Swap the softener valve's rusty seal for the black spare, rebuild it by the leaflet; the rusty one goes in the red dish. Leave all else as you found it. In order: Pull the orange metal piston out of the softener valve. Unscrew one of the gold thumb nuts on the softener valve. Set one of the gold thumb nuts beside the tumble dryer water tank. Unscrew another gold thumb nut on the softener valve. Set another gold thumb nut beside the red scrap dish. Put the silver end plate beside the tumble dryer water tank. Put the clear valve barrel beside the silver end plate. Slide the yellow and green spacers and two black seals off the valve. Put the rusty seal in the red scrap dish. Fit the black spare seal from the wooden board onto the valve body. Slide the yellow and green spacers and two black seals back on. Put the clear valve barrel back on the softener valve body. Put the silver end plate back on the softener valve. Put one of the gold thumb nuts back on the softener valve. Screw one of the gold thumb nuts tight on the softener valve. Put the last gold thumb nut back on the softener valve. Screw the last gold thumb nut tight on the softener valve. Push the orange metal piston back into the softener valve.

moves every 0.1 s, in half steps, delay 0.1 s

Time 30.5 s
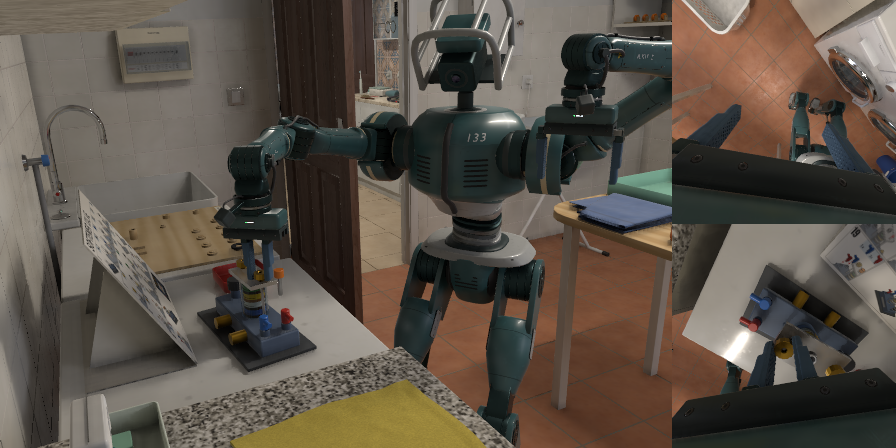C518 R461605506500600500401500515023e475552581 L605564509500600501415500552110e673522540

R497500503500380500500
R497502503500380500500
R497502503500382502500
R497502503500382502500
R498502502500380500500
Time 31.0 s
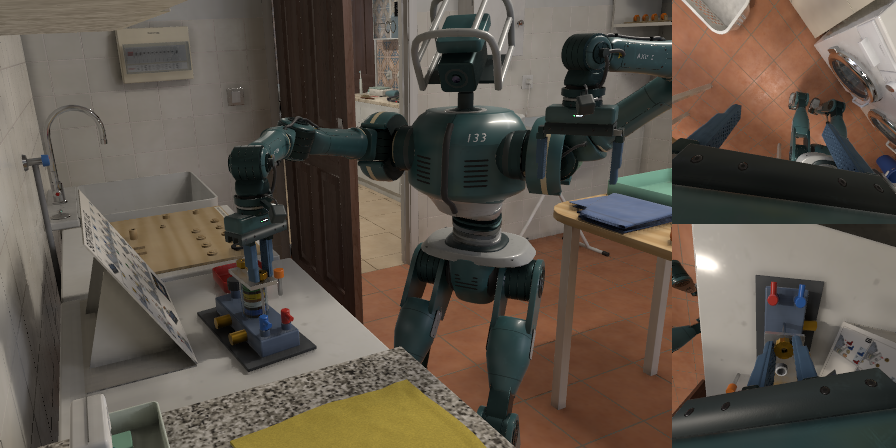C518 R462605507500600500444500417023e474553581 L605564509500600501415500552110e673522540

R496502501500380500500
R496502501500382502500
R496502501500382502500
R496500501500380500500
R496500499500380500500
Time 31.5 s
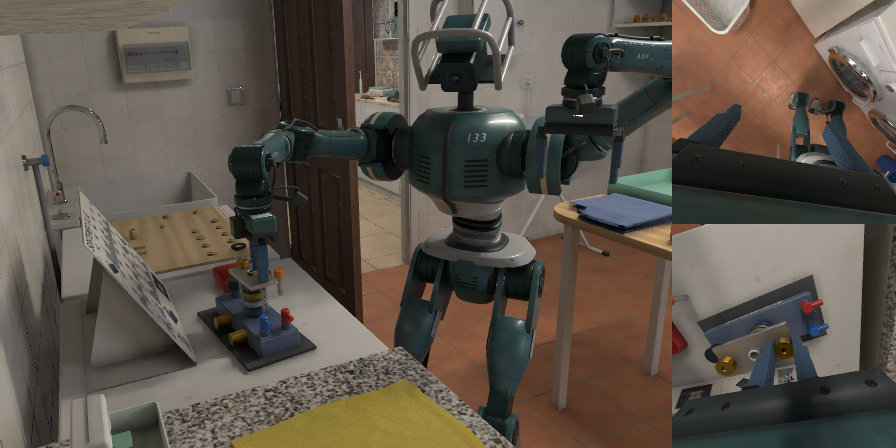C518 R461605508500600500550500413023e474554581 L605564509500600501415500552110e673522540

R496500499498390500500
R496500499498430500500
hold
hold
hold
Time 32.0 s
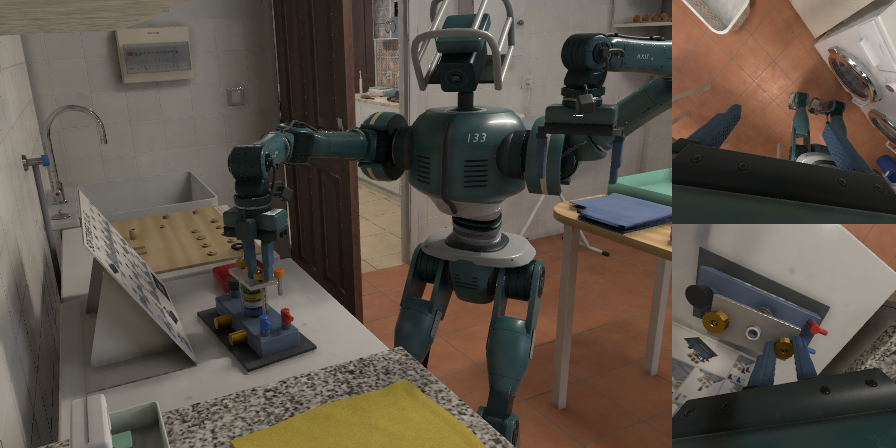C518 R461605508501600500592499462023e474555581 L605564509500600501415500552110e673522540

R498500500500550500514
R498500500500600500510
R498500500498620500500
R500500498498620500500e500490502
R500500498500620500500
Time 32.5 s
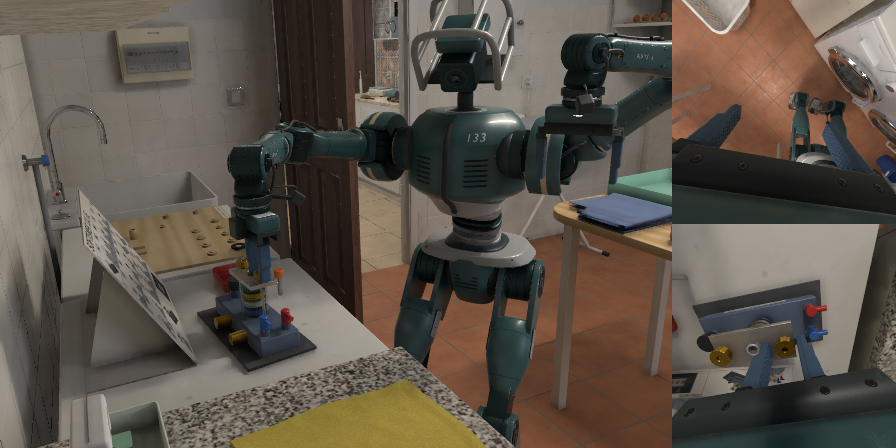C518 R461605508500600499546499411033e474555581 L605564509500600501415500552110e673522540

R500500500500620500500
R500500500500620500500
R500500500500618500500
R502500500500618498500
R500500500500620500500
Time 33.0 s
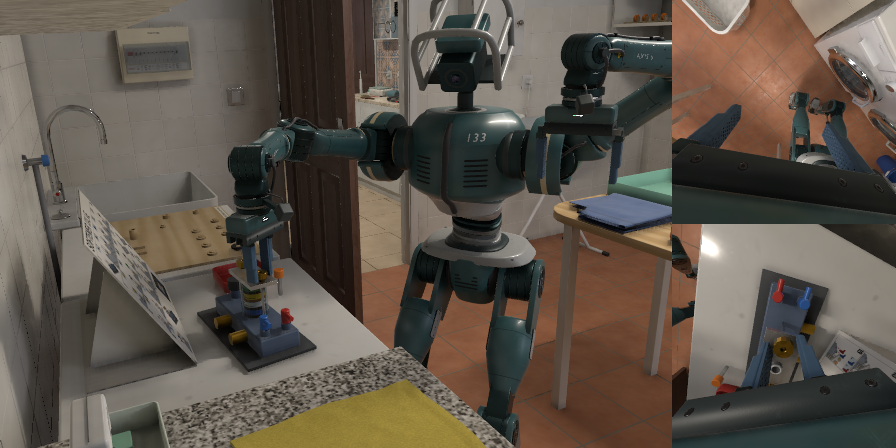C518 R462605507500600500440500420033e474553581 L605564509500600501415500552110e673522540

R498500500500620500500
R500500500500620500500
R500498500500620500500e504488501
R500498500500618500500
R500500500500618500500
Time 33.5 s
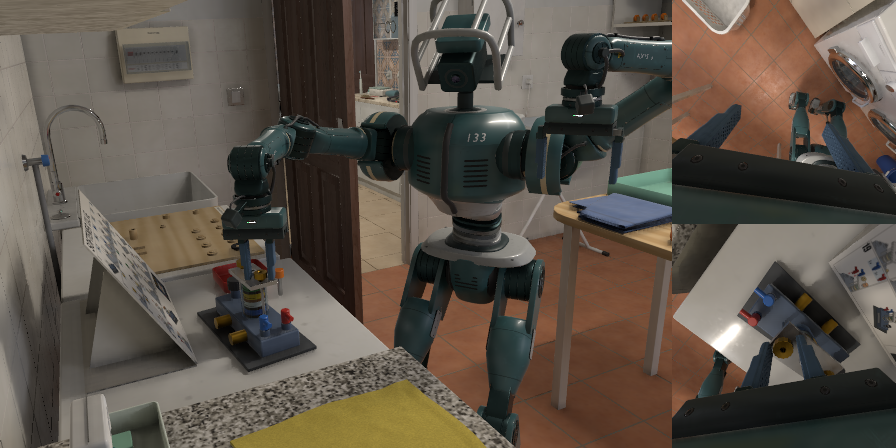C518 R461605506500600500402500520033e475552581 L605564509500600501415500552110e673522540

R500502502500620500500
R500502502500620500500
R498500500500620500500
R498500500500618500500
R500500500500618500500
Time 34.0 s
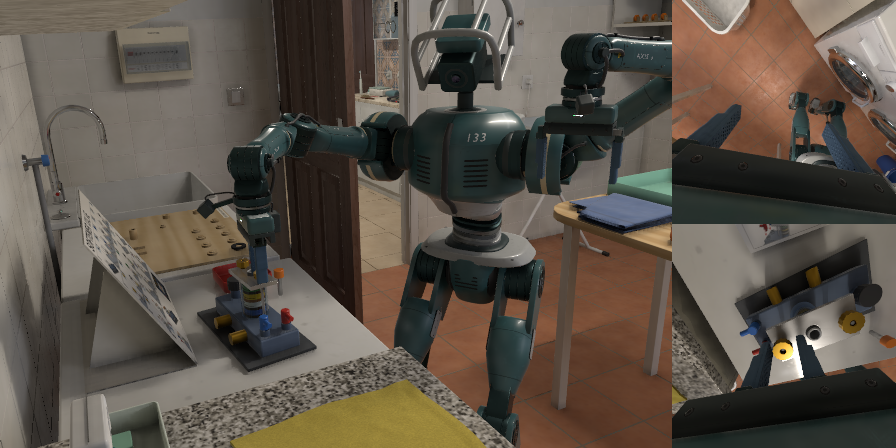C518 R460605506500600500476500597033e475550581 L605564509500600501415500552110e673522540

R500500500500620500500
R500500500500620498500
R500500500500620498500e507490497
R500500500500602500483
R500498500500520500500
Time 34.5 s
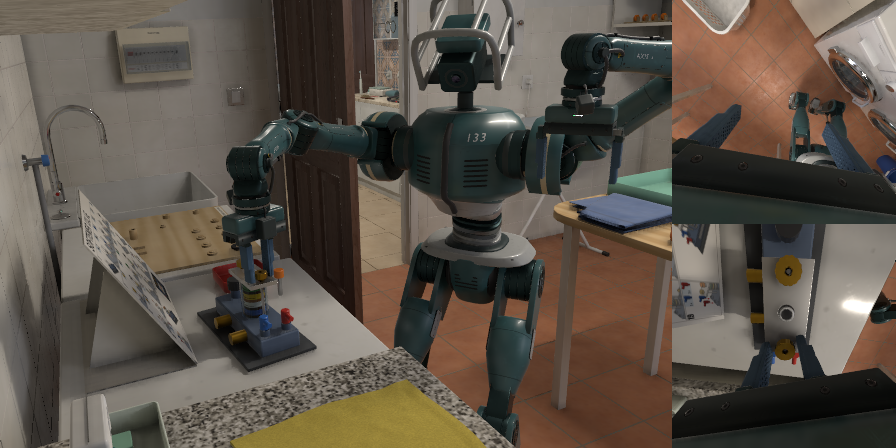C518 R460605507501600500576500565033e476549580 L605564509500600501415500552110e673522540

R500498500500430500500
R498498500500388500500
R500498500500380500500
R500498500500380502500
R500496500500380500500
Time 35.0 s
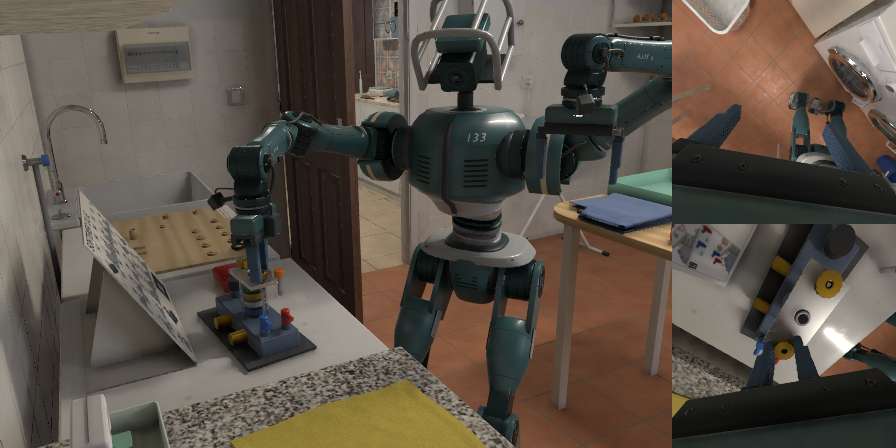C518 R460605506501600500515500599025e476549580 L605564509500600501415500552110e673522540

R500496500500380500500
R500496500498380500500
R500496502500382500500
R500496502500382500500
R499494504498380500500
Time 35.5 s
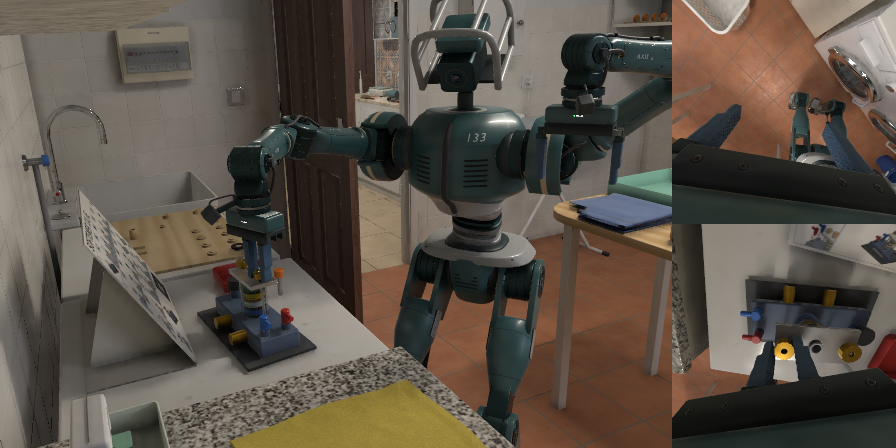C518 R461605506500600500417500556025e475551580 L605564509500600501415500552110e673522540

R499494504498380500500
R499494504500380500500
R497494503500382500500e502496500
R497494503500382500500
R497494503500380500500
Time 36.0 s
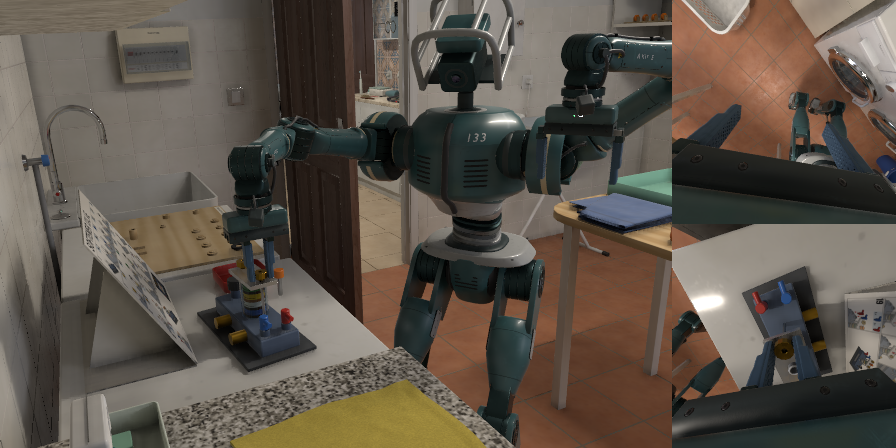C518 R462605506500600500413500450025e475552581 L605564509500600501415500552110e673522540

R495494503500380502500
R495492503500382502500
R495492503500382502500
R495492503500382502500
R498496502500380500500
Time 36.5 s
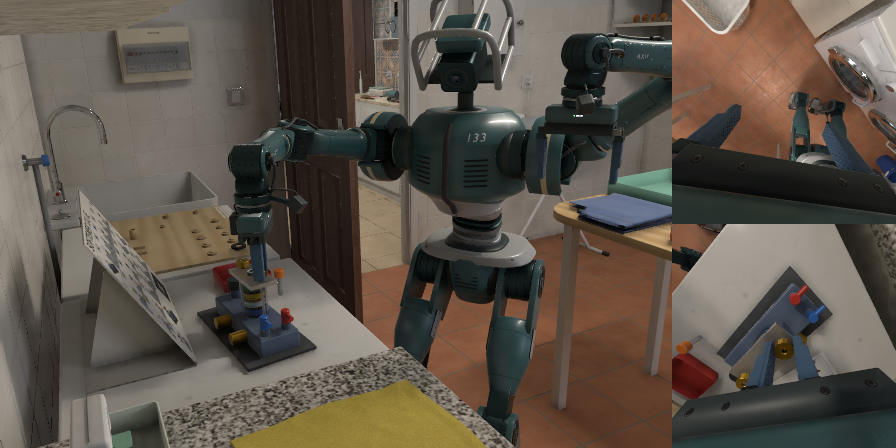C518 R462604507500600499508499400025e474553581 L605564509500600501415500552110e673522540

R496500501500380500500
R496500499500382502500
R496500499500390502500
R496500499500430502500
hold
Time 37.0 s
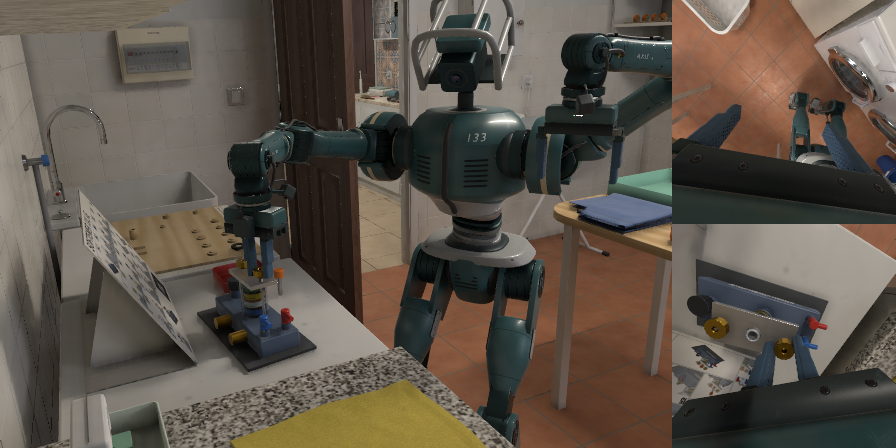C518 R461604508501600500590499457025e474555581 L605564509500600501415500552110e673522540

R498500500500496500500
hold
hold
R498474500500506502500
R500446500500516502500
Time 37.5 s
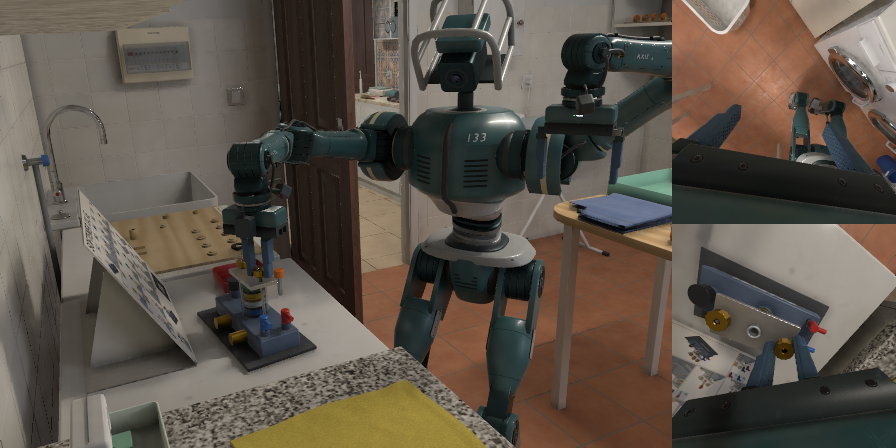C518 R461603508501600500592499462025e474555581 L605564509500600501415500552110e673522540

R513422507500540500500
R529418517500564500500
R549442529500576500500e482454535
R565482539500582498500e471462547
R567528539500588498500e468482544
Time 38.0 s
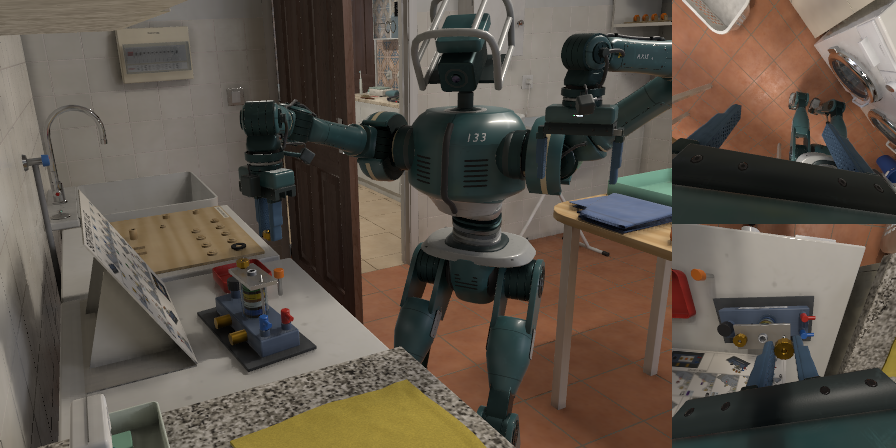C518 R469586512499600499562500422025e474545584 L605564509500600501415500552110e673522540

R564562534500594498500e472498533
R553586528500602498500e477510522
R540598521500606498500e483518511
R527606516500606498500
R519610514500604498500
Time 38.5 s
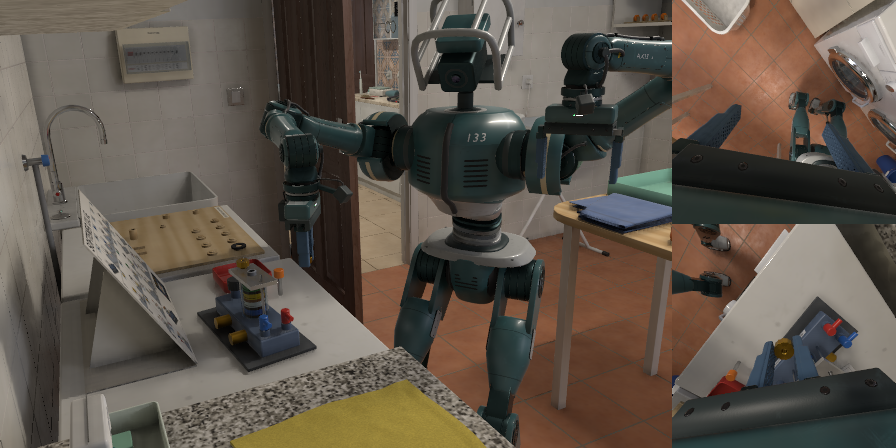C518 R483606520500600500475500403025e467544592 L605564509500600501415500552110e673522540

R514610509500596500500
R512606503500584500500
R508584500498558500500
R504558499498532500500
R502538500500514500500
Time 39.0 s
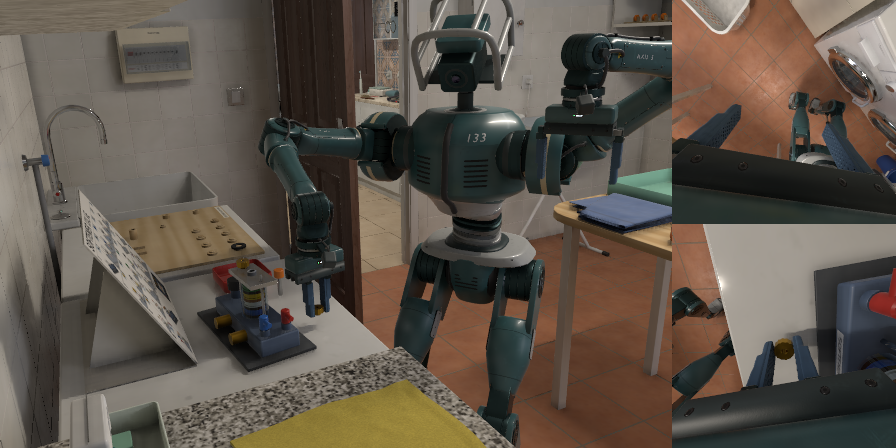C518 R487633520500600500417500445025e466554589 L605564509500600501415500552110e673522540

R500530498e506508489
R500518498
hold
hold
hold
R500500500500500500514
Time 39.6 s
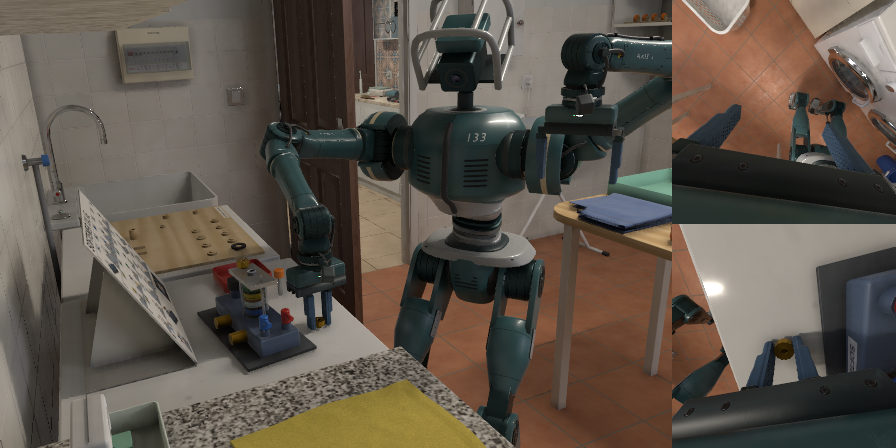C518 R487638520500600500415500448025e467556588 L605564509500600501415500552110e673522540

hold
hold
hold
R500498500
R500478500500504500500
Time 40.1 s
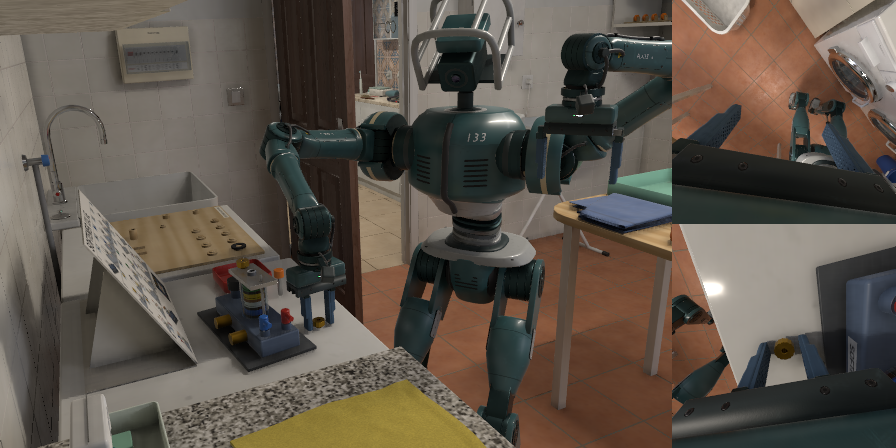C518 R487638520500600500415500448039e467556588 L605564509500600501415500552110e673522540

R498452498500512500500
R494434499500542500500
R487428501500580500504
R479430504500602500500
R474436505500608500497
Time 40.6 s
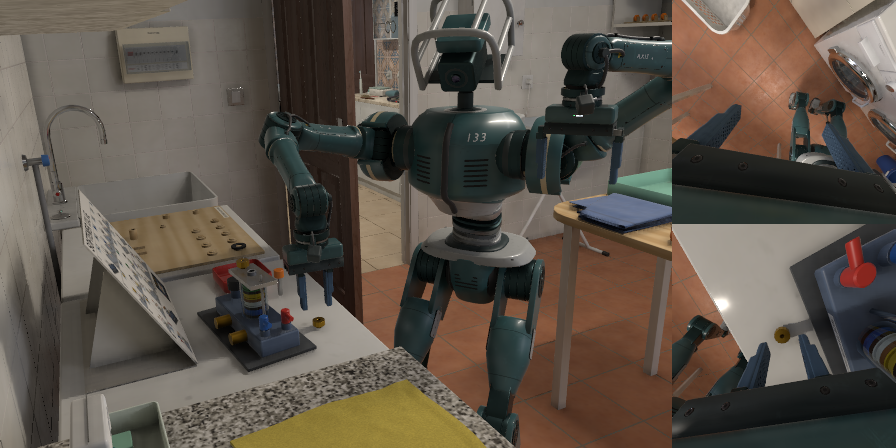C518 R486625520500600500402500478043e467549590 L605564509500600501415500552110e673522540

R472442506500610500500e507456514
R468446505500610500500
R466450505500608500500
R464454507500608498500
R464456507500610498500
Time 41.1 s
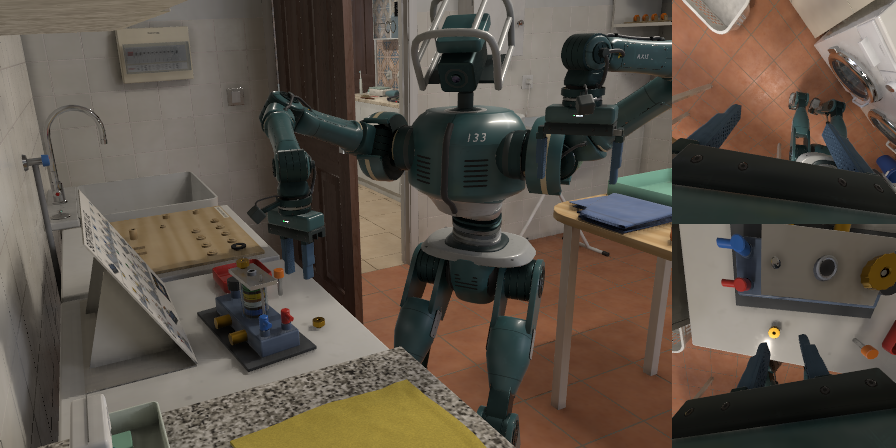C518 R477609521500600500430500572040e468539595 L605564509500600501415500552110e673522540

R462458504502610500500e500488510
R458460503502608500500
R454462504500608500500e498494508
R450464506500608500500e496498507
R447468507500610500500e495502505
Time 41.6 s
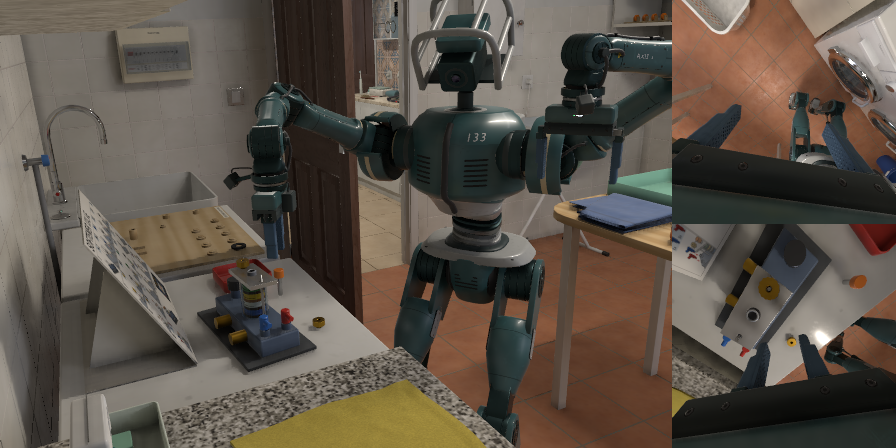C518 R465598523500600500526500597040e468535598 L605564509500600501415500552110e673522540

R443482508500608500500e491510504
R439500509500602500500e492512500
R451520508500588500500
R473534502500570500500
R490528500500542500500
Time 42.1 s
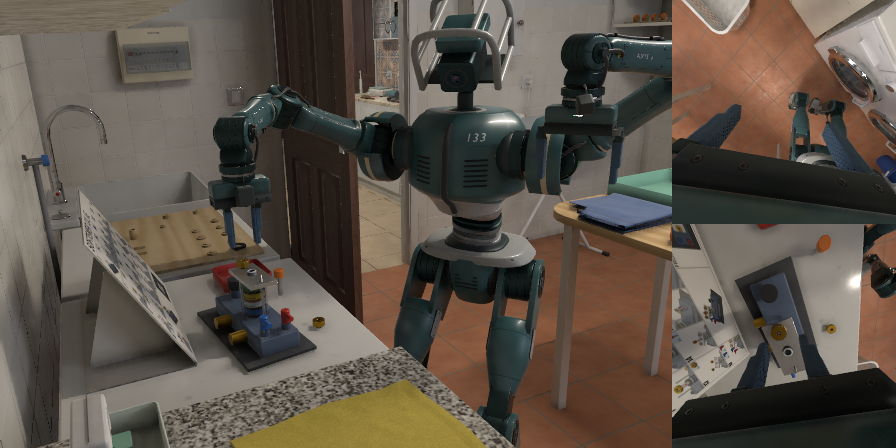C518 R450595525500600499594500534040e466537599 L605564509500600501415500552110e673522540

R498512500500516500500
hold
hold
R500516500
R500532500
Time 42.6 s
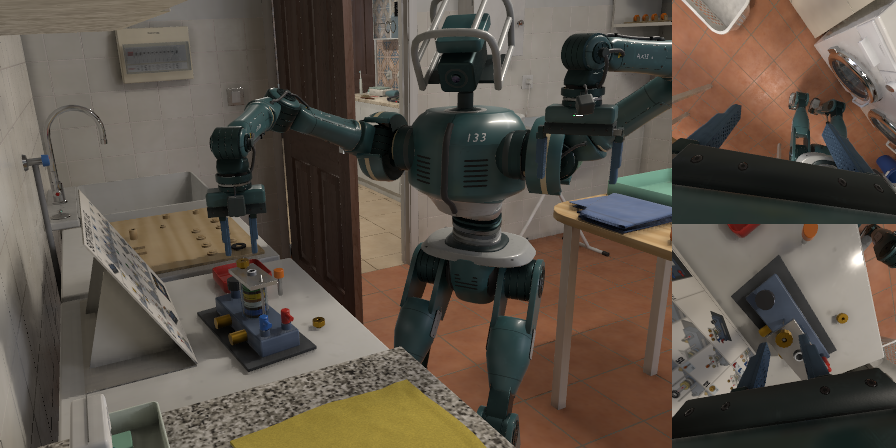C518 R449599526500600499599500516040e465538599 L605564509500600501415500552110e673522540

R500534500502500500500
R500526500502500500476
R502514500500500500500
hold
hold
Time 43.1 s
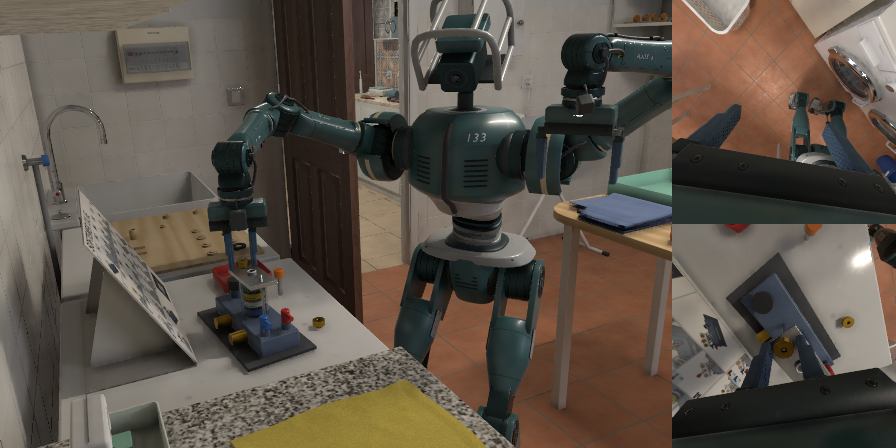C518 R449606526500600500599500516028e464541598 L605564509500600501415500552110e673522540

hold
hold
R500498500500492500500
R500498500500450500490
R500498500500406500500
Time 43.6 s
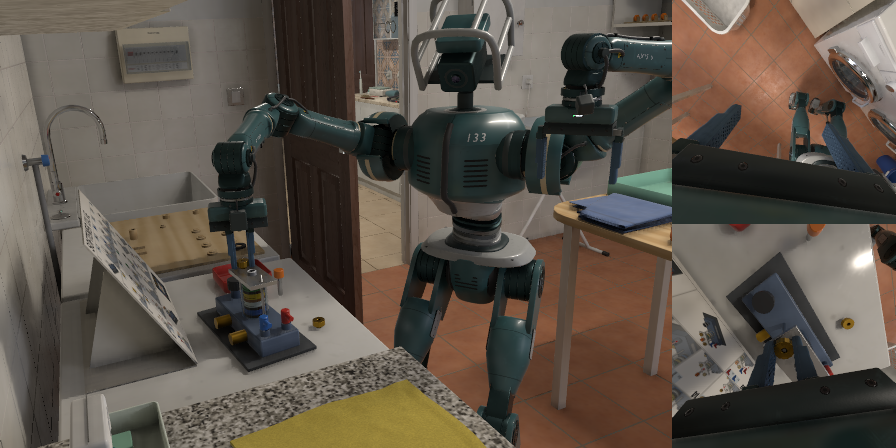C518 R449606525500600500597500523023e464541598 L605564509500600501415500552110e673522540

R500498500500388500500
R500500500500384500500
R500500500500382500500
R500500500500382500500
R500500500500382500500e498506502
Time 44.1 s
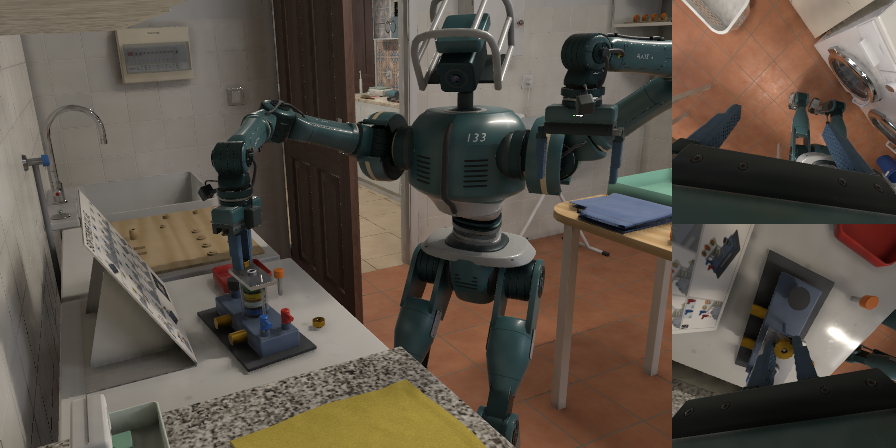C518 R449606525500600500528500596023e462545599 L605564509500600501415500552110e673522540

R500500502500382500500
R500500502500382500500
R502500502500382500500
R502500502500382500500
R500500502500382500500
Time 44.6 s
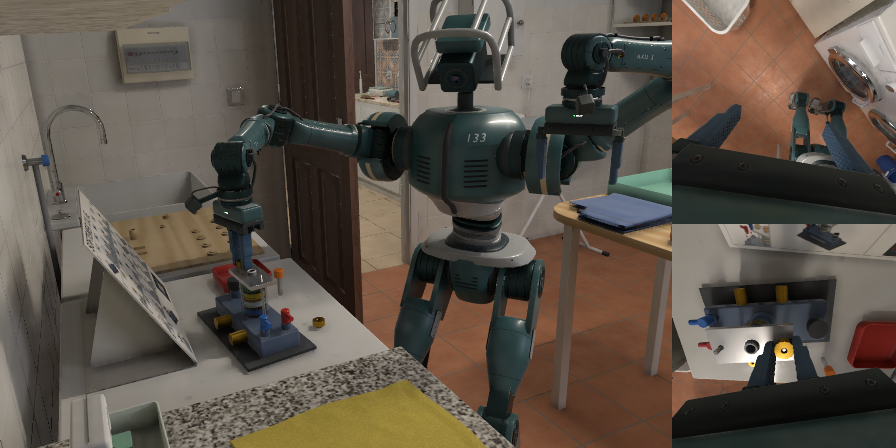C518 R450606524500600500426500568023e461547599 L605564509500600501415500552110e673522540

R500500502500382500500
R500500502500382500500e498504502
R500500502500384500500
R499500504500384500500
R497500503500382500500
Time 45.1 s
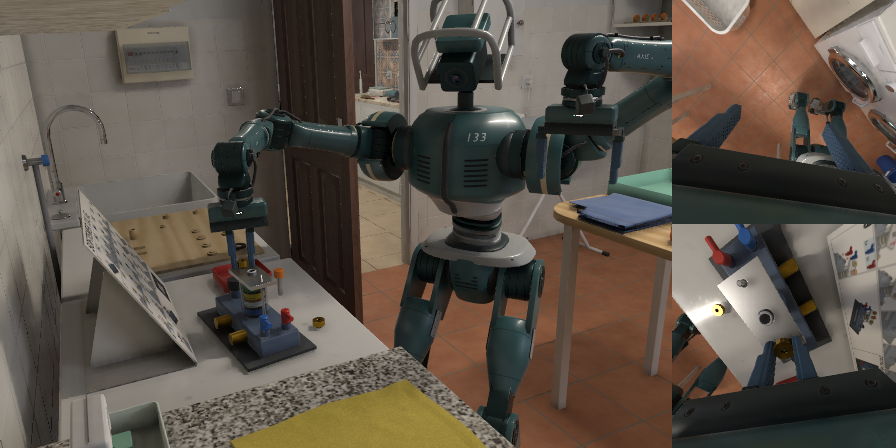C518 R451606525500600500406500465023e460549599 L605564509500600501415500552110e673522540

R497500503500382500500
R497500503500382500500
R498500502500382500500e500502502
R498500502500382500500
R498500502500382500500
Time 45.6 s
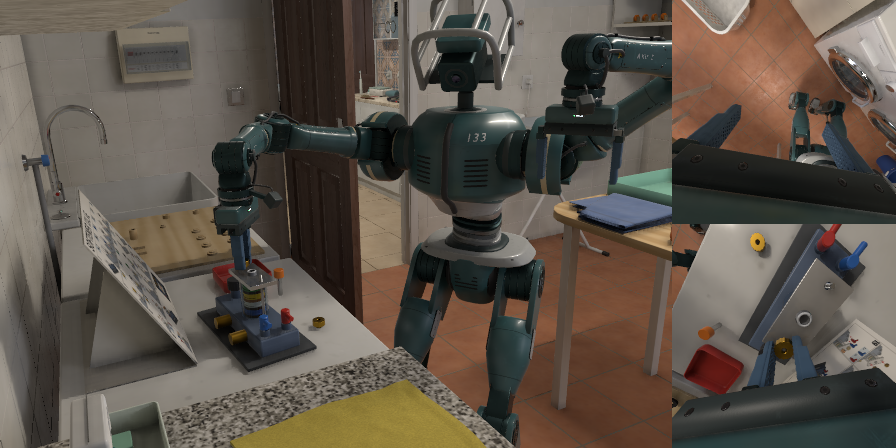C518 R451606526500600500490500401023e460552599 L605564509500600501415500552110e673522540

R498500502500384500500
R498500502500384500500
R498500500500382500500
R498500500500390500500
R498500500500432500500
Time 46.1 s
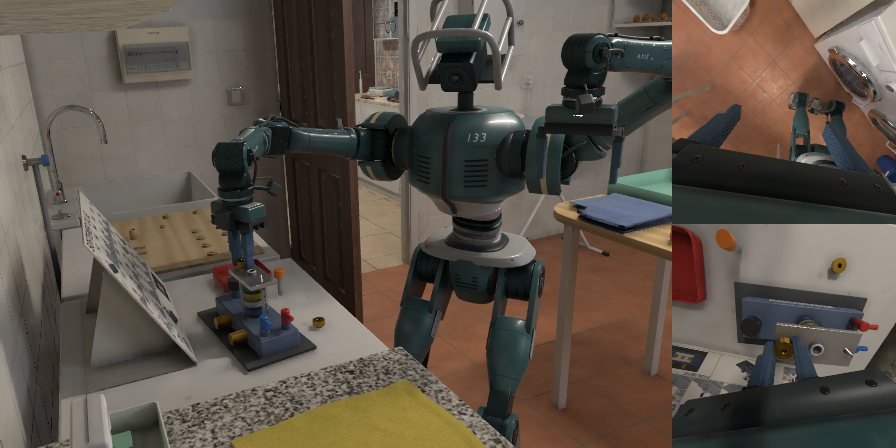C518 R450606526500600500584500445023e459554600 L605564509500600501415500552110e673522540

R498500500500476500500
hold
hold
R498500500500550500514e502492500
R498500500500600500510
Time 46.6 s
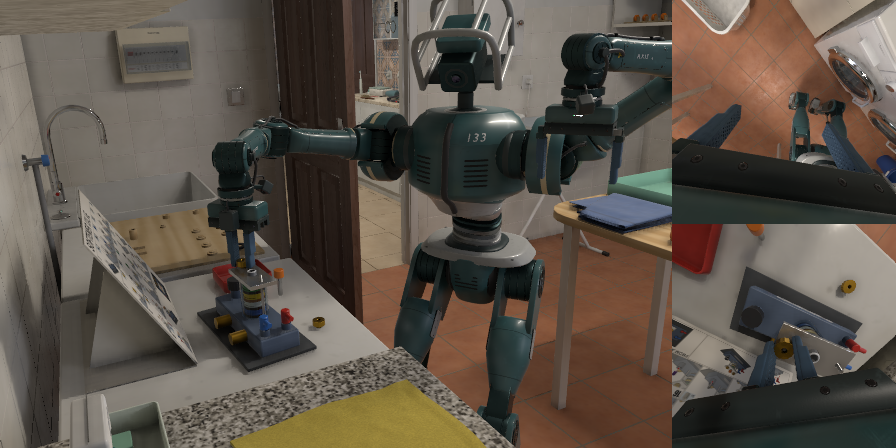C518 R450606526500600500591500460023e459555600 L605564509500600501415500552110e673522540

R498500500500620500500
R500500498500620500500
R502500500500618500500e502490498
R502500500498620500500
R500500500498620500500
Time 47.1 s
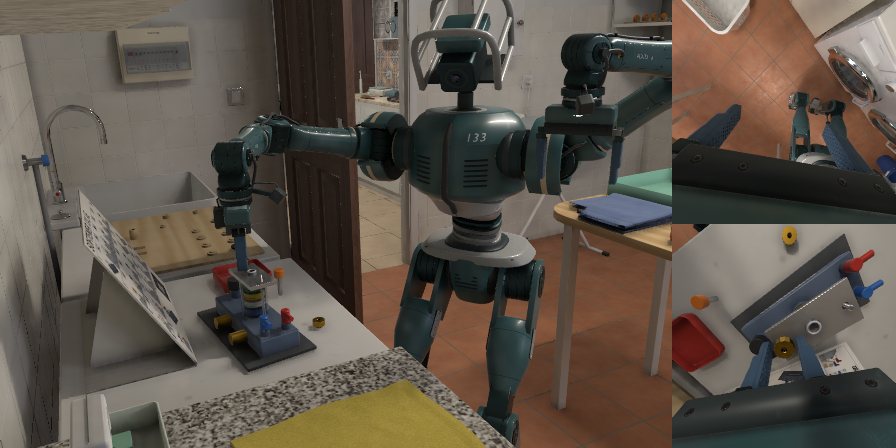C518 R450606526500600500505500400033e460552599 L605564509500600501415500552110e673522540

R498500500500620500500
R498500500500618500500
R500498500500618500500e504486499
R500498500500620500500
R500500500500620500500
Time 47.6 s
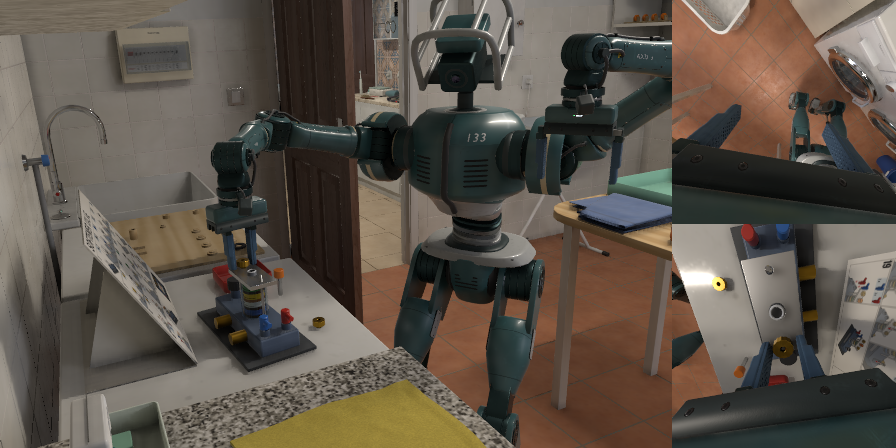C518 R450606525500600500412500452033e460550600 L605564509500600501415500552110e673522540

R500500500500620500500
R502500500500620500500
R502500500500618500500
R500500500500618500500e504488499
R500500498500620500500
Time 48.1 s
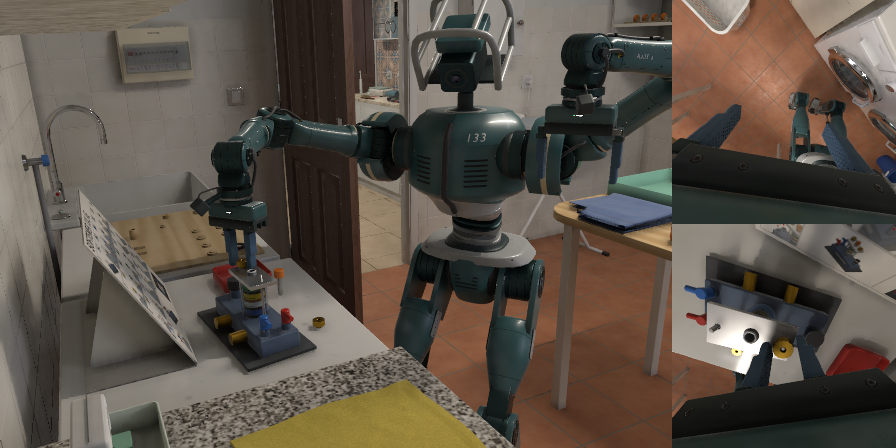C518 R450606524500600500419500558033e461548599 L605564509500600501415500552110e673522540

R500500498500620500500
R500500500500618500500
R500500500500618500500e506484499
R500500500500620500500
R500500500500620500500
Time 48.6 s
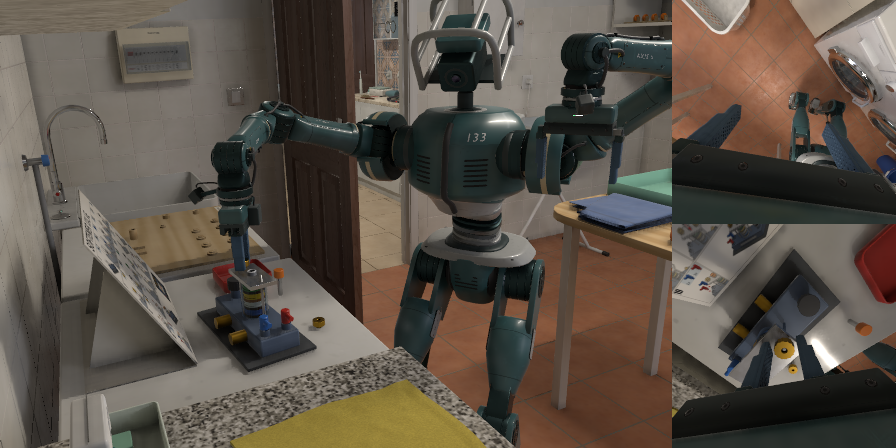C518 R449606524500600500517500599033e462545599 L605564509500600501415500552110e673522540

R500500502500620500500
R502500502500602500483
R502500500500520500500
R500500498500430500500
R500500498500388498500
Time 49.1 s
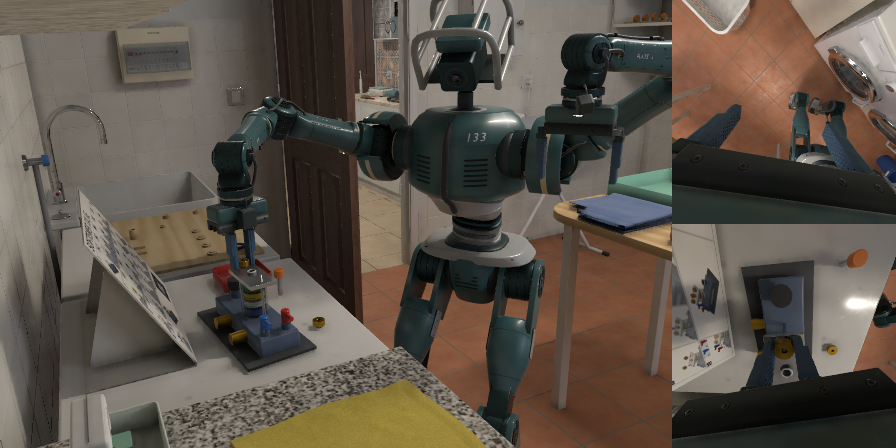C518 R449606525500600500571500570025e463543599 L605564509500600501415500552110e673522540

R502500498500380500500e498506500
R502500498500380500500
R500500500500380500500
R500500500500380500500
R502500500500380500500
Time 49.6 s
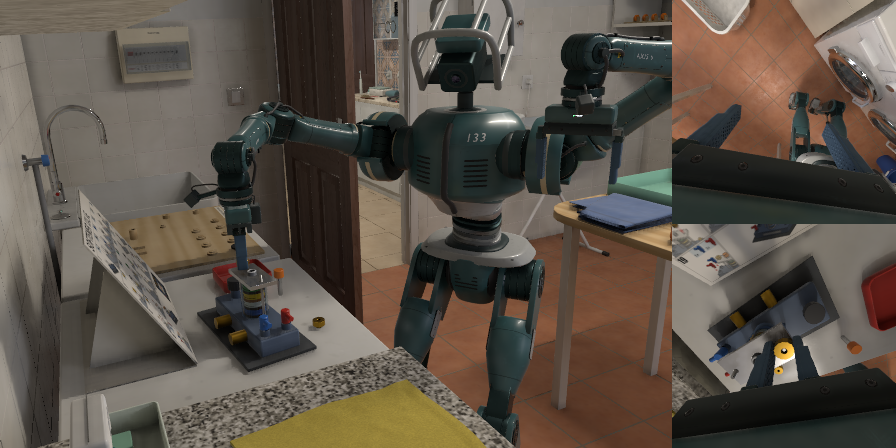C518 R449606524500600500468500595025e462546599 L605564509500600501415500552110e673522540

R502500500500380500500
R502500502500380500500
R500500502500382500500
R500500502500382500500e498504500
R500500502500380500500
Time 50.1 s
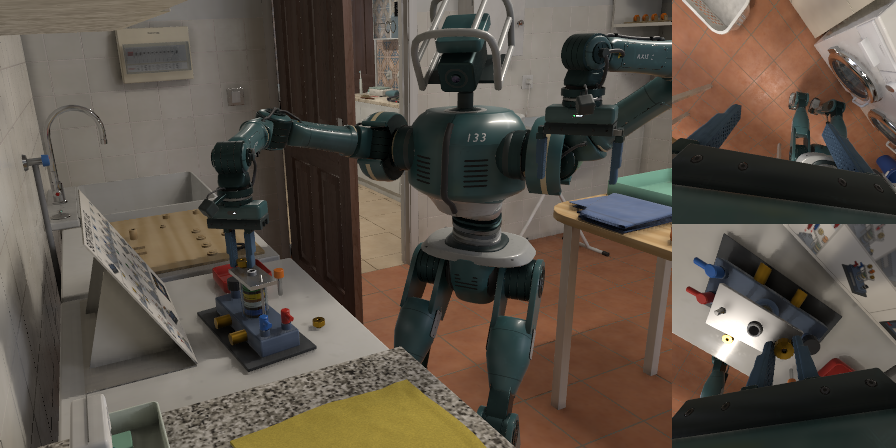C518 R450606524500600500401500513025e460549599 L605564509500600501415500552110e673522540

R500500502500380500500
R500500502500380500500
R498500502500382500500
R498500502500382500500
R498500502500380500500
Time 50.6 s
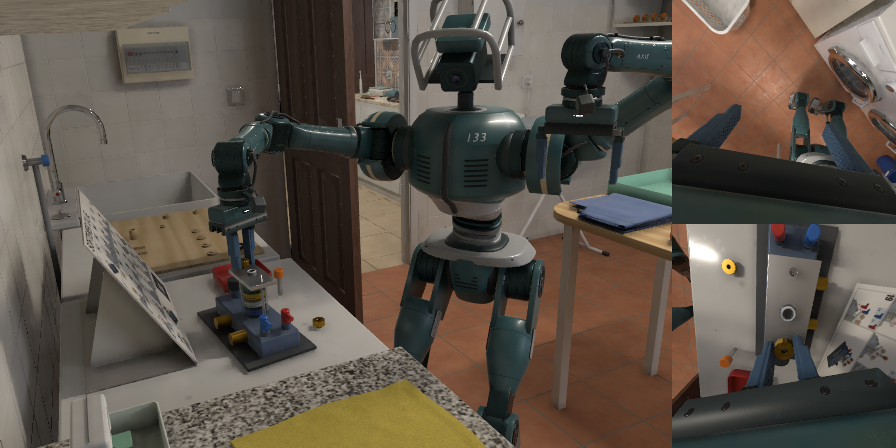C518 R451606525500600500446500416025e460551599 L605564509500600501415500552110e673522540

R498500502500380500500e500500502
R498500502500380500500
R496500499500382500500
R496500499498382500500
R496500499498380500500
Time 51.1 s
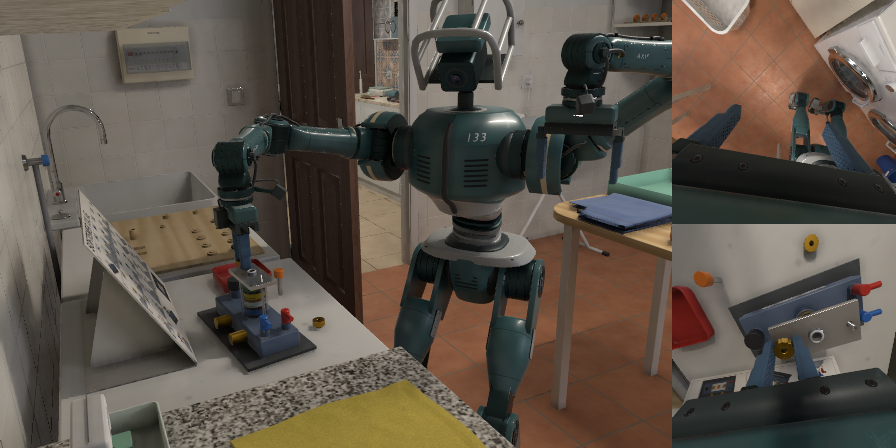C518 R450606526500600500552500415025e459553599 L606564509500600501415500552110e673522540

R496500499498388500500
R496500499498430500500
hold
R498500498
hold
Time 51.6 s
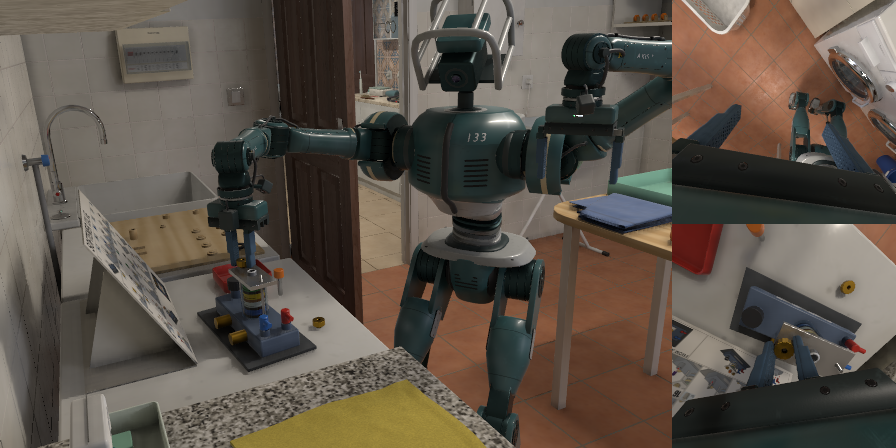C518 R450606526501600500593499464025e459554600 L606564509500600501415500552110e673522540

R498500498500508500515
R498500498500550500508
R500500498498596500500e502486500
R500500498498616500500
R502498500500618500500
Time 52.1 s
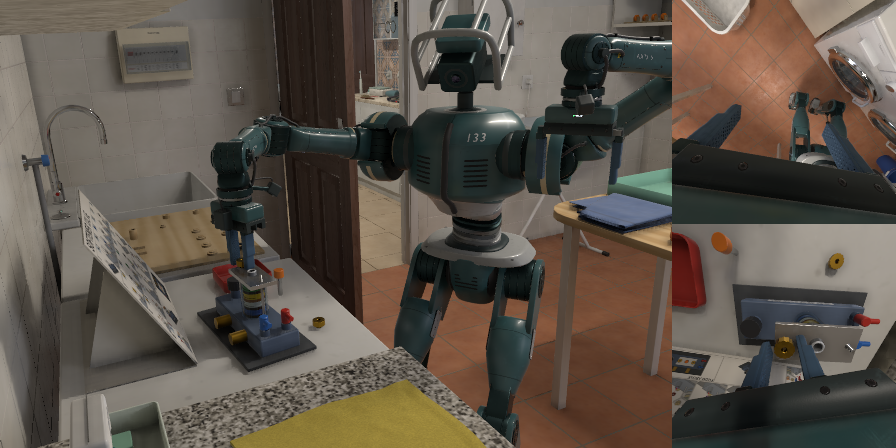C518 R450606526500600500566499425033e459553599 L605564509500600501415500552110e673522540

R502500500500620500500
R500500500500620500500
R498500500500620500500
R500500500500620500500
R500500502500618500500
